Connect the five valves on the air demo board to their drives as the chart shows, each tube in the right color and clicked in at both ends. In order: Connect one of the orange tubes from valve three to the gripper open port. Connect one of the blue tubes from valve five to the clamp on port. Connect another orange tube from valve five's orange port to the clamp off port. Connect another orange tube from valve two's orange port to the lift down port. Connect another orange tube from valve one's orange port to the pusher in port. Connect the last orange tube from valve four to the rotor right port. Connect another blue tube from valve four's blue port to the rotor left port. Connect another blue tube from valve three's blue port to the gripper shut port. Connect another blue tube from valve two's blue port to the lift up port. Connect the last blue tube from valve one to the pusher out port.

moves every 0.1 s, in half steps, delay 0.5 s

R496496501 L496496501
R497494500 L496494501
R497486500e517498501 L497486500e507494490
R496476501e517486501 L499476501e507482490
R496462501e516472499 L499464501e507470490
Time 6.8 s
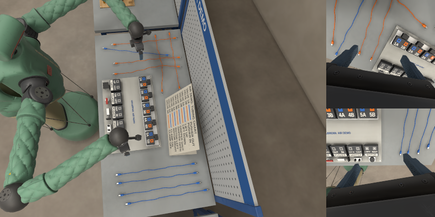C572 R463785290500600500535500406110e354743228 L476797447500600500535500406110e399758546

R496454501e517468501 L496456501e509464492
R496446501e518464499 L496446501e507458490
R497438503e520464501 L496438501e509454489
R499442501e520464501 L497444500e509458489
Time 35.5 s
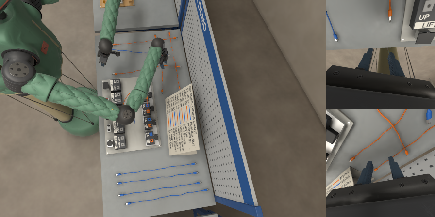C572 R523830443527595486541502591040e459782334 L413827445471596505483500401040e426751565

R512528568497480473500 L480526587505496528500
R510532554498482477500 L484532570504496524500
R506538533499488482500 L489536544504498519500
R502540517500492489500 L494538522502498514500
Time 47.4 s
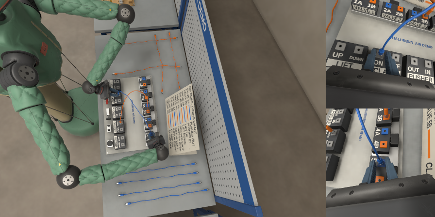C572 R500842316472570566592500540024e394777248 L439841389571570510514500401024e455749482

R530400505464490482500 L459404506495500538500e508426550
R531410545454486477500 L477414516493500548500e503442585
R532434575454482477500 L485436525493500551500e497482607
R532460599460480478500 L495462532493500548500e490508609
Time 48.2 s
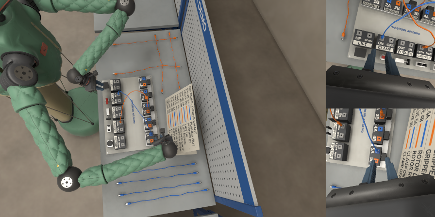C572 R511812307478588542589500547024e400765247 L419812388549587507513500401024e457735486

R529512621478478480500 L503514541496500528500
R527514625478478480500e575522583 L504518543496500528500
R529516624481478480500e572520586 L504518540495500527500
R530520625482476478500e571520590 L506520541495500527500
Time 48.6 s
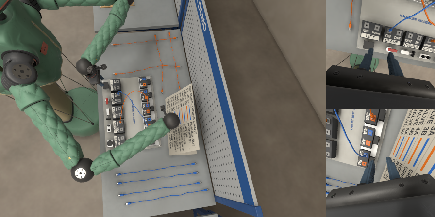C572 R519809330487598516580500560039e414767256 L420809395521598503513500401040e454738506

R530522623484476480500 L504522540496500528500
R530522625485478478500 L506522541496500528500
R530522625485478478500 L506522541496500525500
R529522624487478477500 L506522541496500525500
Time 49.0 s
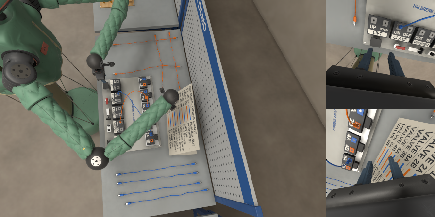C572 R526812354499600500569501572040e428772271 L421812403501600500513500401040e450744523

R530522625487476477500 L506522541496500525500e470526547
R530524623488476476500 L506524541496500525500e470526544
R532524624488476476500 L506524541496500525500
R530528625489476474500 L506526541496502528500
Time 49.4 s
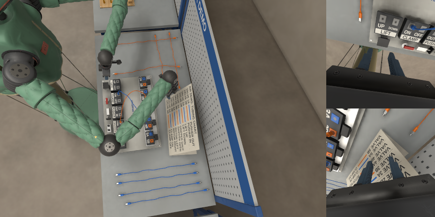C572 R533818380514598489557501582040e442775288 L423817412481598497513500401040e444751536

R532528627492478474500 L506526541496502528500
R532530624492478474500 L507528543496500525500
R533530625494476473500 L506530541496500525500
R529532615495476474500 L506530538496500525500
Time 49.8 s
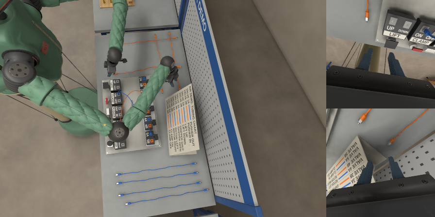C572 R540823405532593484543501590040e451778306 L425822420464593495513500401040e438756546

R527534607496478476500 L505532534496500525500
R521538590496480476500 L505534528498500521500
R518540571498482480500 L502538523499502520500
R511544544499486484500 L501542513498502516500
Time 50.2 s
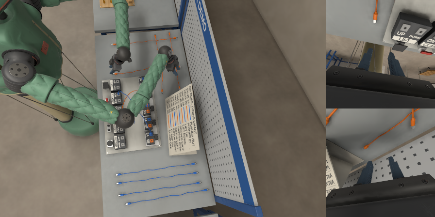C572 R548830434552584485526502597040e459781330 L427829429445583493512500401040e430764555

R506542521500490489500 L497542506500500511500e498526489
R501536504 L499534501
R500522497 L499520499
R499510496501500499500 L499510499500500500500
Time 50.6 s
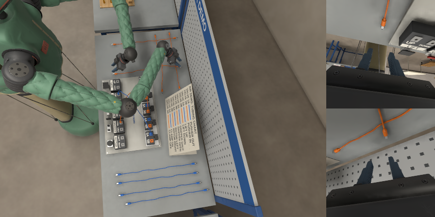C572 R553837451565575490514502599040e461783342 L428835435433574491512499401040e427769557

hold
hold
hold
hold
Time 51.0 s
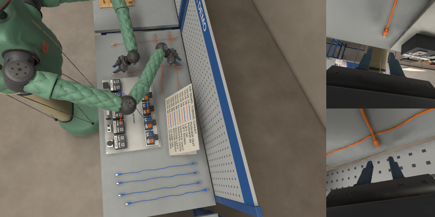C572 R555845456570571493508502600040e460787348 L428843437428569491512500401040e425774556

L497498497
R499498496 L500498494
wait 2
R497496497
hold
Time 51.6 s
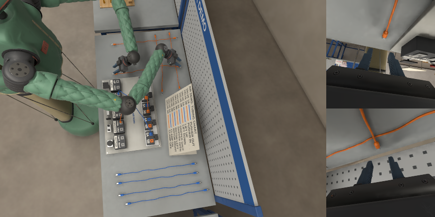C572 R555846456571570494508501600040e459788348 L428844437428569491512500401040e425775556

R499498499500500500481 L497498497500500500481
R499504499 L497508497
R496514498 L496518498500498497500
R496526498500498500500 L496532498502496496500
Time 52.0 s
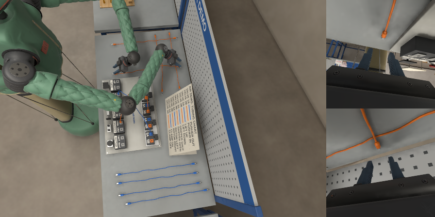C572 R555846456571570494508501600040e459788347 L429844436428569491512500401040e425775556

R496534498501498501500 L496542498502496496500
R499534499 L497544497
R499528499 L497536497
R497520500501500499500 L497524497
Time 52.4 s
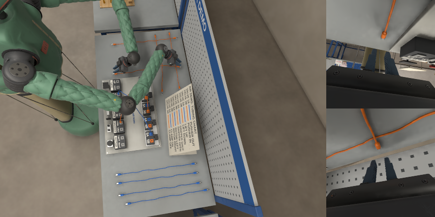C572 R555848456571571494508501600021e459788347 L428846436428569491512500401021e425776555

R496512498 L499516499
hold
R499498499
R499496499500500500479 L499498499500500500479
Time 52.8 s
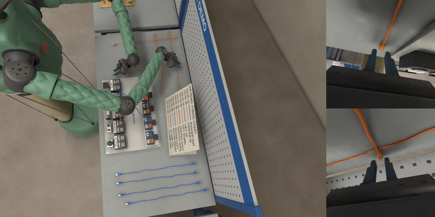C572 R555854456570571495507501600021e458791348 L428854436430570490514500401021e424779555

hold
R499496499
hold
hold
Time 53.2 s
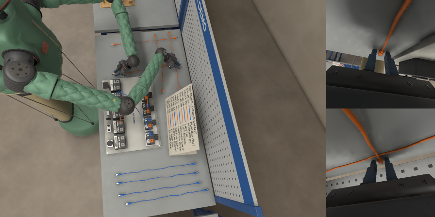C572 R554857456571571495507500600021e457792349 L428857436430570490514500401021e423781554

hold
hold
hold
R497484497 L497484497
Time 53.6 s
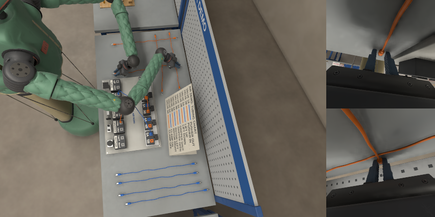C572 R555857456570571495507500600011e457792349 L428857436430570490514500401014e423781554

R497468497501500501500e508484506 L497468497500500497500
R496442490503504506500 L497444497502502493500e513466505
R494424479501510513500 L496426493502502487500
R489408453502520523500 L495410486504504477500
R481404427505528531500 L492406477504504469500
R476408402507532537500 L491410470505506465500
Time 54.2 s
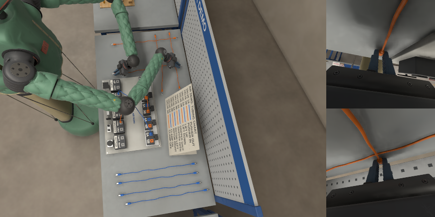C572 R555856456570571495507500600011e457792349 L428856436430570490514500401011e423781554

R474418390509532538500 L490422466505506465500
R471426382512532539500 L493430460504506463500e538438473
R468436382513532537500 L494438459504506463500e538444467
R468440376514532536500 L496440457504506463500
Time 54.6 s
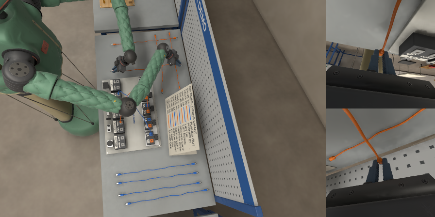C572 R553841450562578490516500599011e460785344 L427841434439579492512500401011e426772556

R466444376516532534500 L496446455502506465500
R466450376516532532500 L499450455502506465500
R464454377519530529500 L500456453502506465500
R464458374522530529500 L501458452501506466500
